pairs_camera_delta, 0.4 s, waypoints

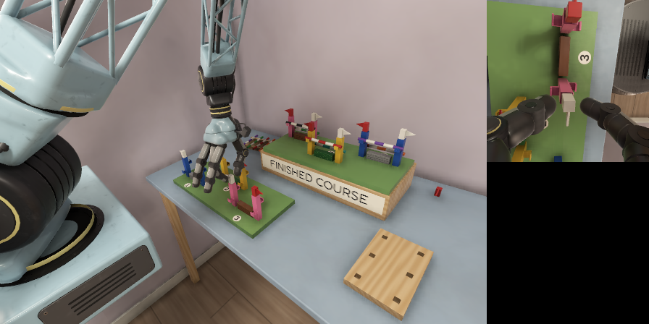R -39 33 761, 13 93 35, -72 33 -61, 27, tips 0 -26 176, 30 108 169, 0 25 179, -30 108 169. Base. Camera 544, -12 -86 -50

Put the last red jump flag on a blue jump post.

position x=+19 y=-24 z=-31 rotation rx=+0.0 ry=+0.1 rz=+0.1 grip=-3 thumb thumb_x=+0 thumb_y=+1 thumb_z=+0 index index_x=+0 index_y=+15 index_z=-12 middle middle_x=+0 middle_y=-2 middle_z=+0 ring ring_x=+0 ring_y=+16 ring_z=-11 | base forward=+0 left=+0 turn_left=+0.0
